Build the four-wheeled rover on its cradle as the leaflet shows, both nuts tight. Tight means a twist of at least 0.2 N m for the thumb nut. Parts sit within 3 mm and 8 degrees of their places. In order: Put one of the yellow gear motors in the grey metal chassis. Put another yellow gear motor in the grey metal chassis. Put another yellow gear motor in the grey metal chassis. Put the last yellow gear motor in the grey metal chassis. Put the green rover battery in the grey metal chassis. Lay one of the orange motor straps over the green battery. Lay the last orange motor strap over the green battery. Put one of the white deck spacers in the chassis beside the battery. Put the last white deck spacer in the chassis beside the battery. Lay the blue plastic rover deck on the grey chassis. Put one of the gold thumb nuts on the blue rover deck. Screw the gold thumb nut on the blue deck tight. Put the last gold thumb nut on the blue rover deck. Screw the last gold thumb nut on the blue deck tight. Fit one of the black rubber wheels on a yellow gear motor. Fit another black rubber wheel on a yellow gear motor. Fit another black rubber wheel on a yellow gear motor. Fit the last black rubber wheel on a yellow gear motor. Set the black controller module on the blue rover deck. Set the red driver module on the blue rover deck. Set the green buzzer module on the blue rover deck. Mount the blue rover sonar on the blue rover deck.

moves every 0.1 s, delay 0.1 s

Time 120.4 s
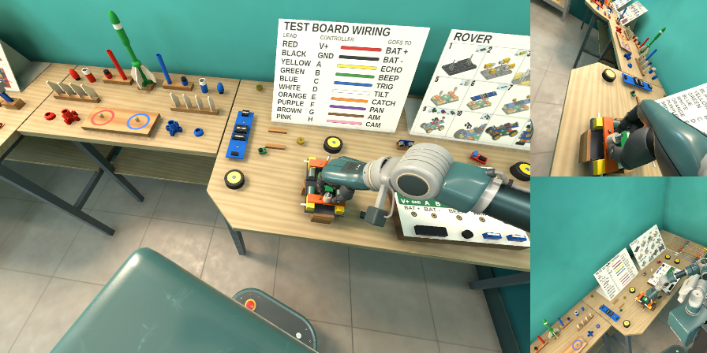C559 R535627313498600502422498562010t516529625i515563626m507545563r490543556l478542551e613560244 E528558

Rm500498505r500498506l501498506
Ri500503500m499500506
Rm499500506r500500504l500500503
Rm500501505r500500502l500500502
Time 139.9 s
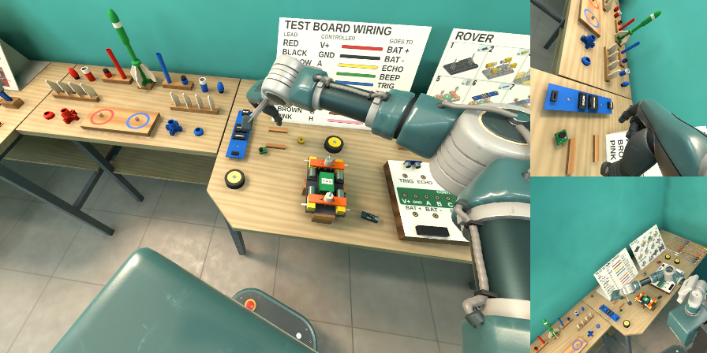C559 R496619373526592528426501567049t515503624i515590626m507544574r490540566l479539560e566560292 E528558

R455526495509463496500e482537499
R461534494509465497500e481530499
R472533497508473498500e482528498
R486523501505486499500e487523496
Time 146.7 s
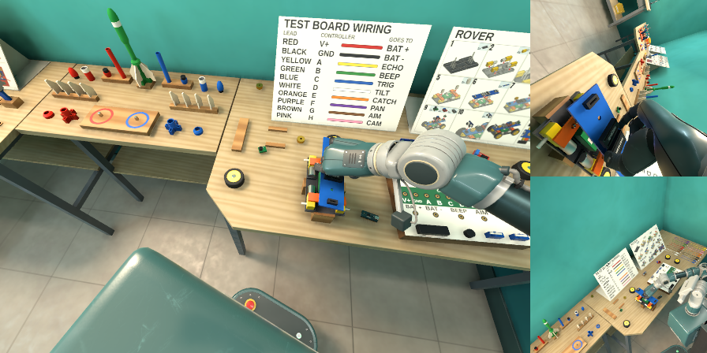C559 R537617326508585551401501514027t517518624i514577625m507545563r490543556l478542551e613570241 E528558

hold
hold
R498500499500499499500t500525494i504475494
R498500499500499497500
R497500500501499496500
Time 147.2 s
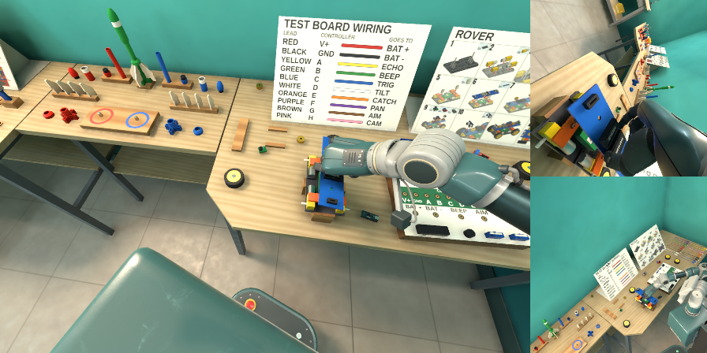C559 R536617326508585551401501513027t517518624i514577625m507545563r490543556l478542551e612570242 E528558

R497500500501498496500
R497500499500498496500
R498500499500498496500
R497500500500498496500
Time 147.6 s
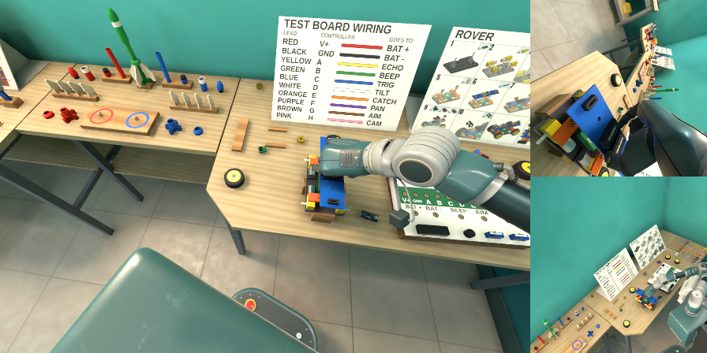C559 R536617326512584552401507511027t516518624i515577625m507545563r490543556l478542551e612569244 E528558

R497500500500499495500
R497501500500499496500
R498503499
R499505499
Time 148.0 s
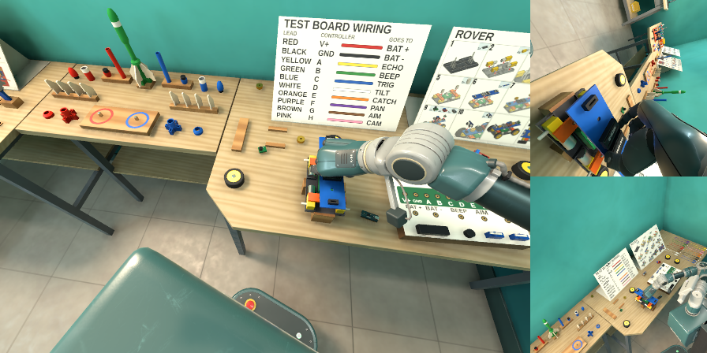C559 R536617326516584553401513509027t516518624i515577625m507545563r490543556l478542551e611568246 E528558

R499505499
R499505500
R499506500
R499505500
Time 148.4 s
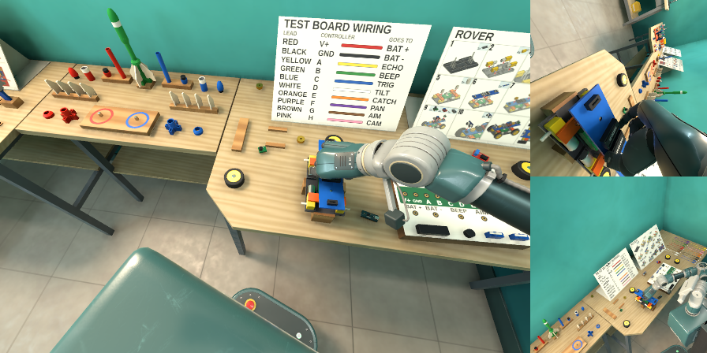C559 R536619326516584553401513509027t516518624i515577625m507545563r490543556l478542551e611570246 E528558

R499504499
R498505499
R499505500
R499504500t500525494
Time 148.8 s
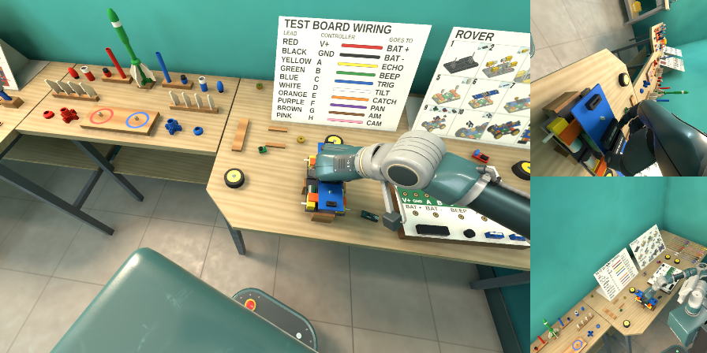C559 R536622326516584553401513509027t516518624i515577625m507545563r490543556l478542551e611571246 E528558

hold
hold
R499500500
hold
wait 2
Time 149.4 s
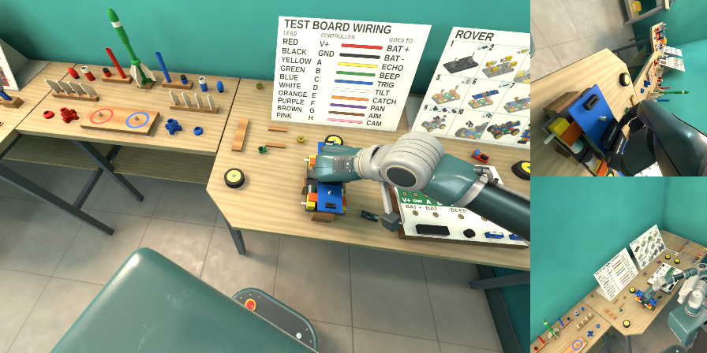C559 R536622327516584553401513509027t515519624i514577625m507545563r490543556l478542551e611571246 E528558

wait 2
Rt499515497i502484497
Rt500503500i501497500
Rt500499500i500501500
Rt500499500i500501500
Rt500498500i500501500
Rt500497500i500502500
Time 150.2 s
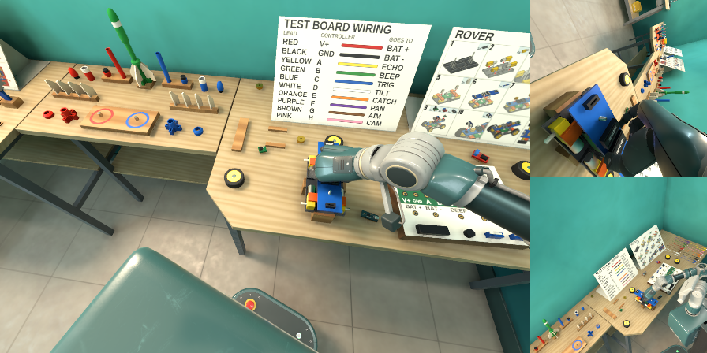C559 R536622327516584553401513509030t515517624i514579625m507545563r490543556l478542551e611571246 E528558

Rt500491500i500507500m500499503r500499502l500499502
Rt500487500i501510500m500499506r500497504l500499503
Rt500491500i501506500m500500506r500498506l501498506
Rt500497500i501501500m500500506l501499504
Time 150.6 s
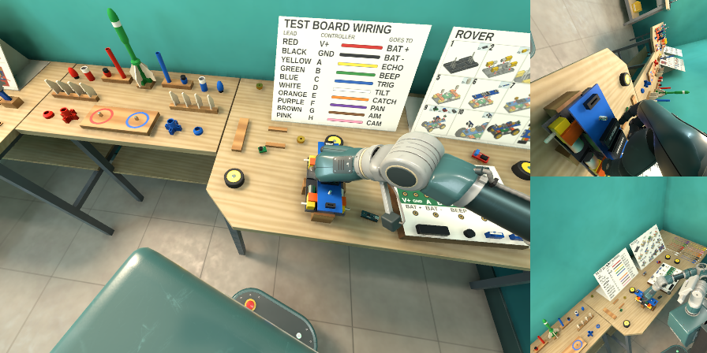C559 R536623327516584553401513509045t515506624i515588625m507544567r490541559l478541553e611571246 E528558

Rt500501500i500499500m500500505l500500503
Rm500499504r500500502l500500502
Rr500500502
Rr500500502
R498497500r500500502l501500501
